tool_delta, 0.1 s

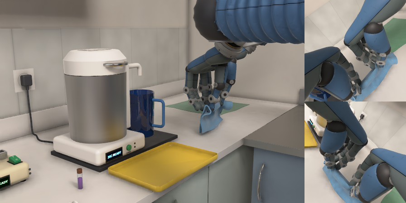R 245 265 1276, -4 100 -2, -99 -4 10, 0, tips 26 61 198, 38 86 200, 7 84 199, -22 81 194. L 195 261 1176, -2 100 4, 65 4 -76, 0, tips 29 -62 199, 38 -87 201, 7 -82 199, -22 -80 193. Camera 371, 0 21 98, 100 1 0

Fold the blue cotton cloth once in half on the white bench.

R490525509499499500500t503525491i499484494m500493497r500500500 L489475508501501500500t500474490i498518493m501505497r500500500
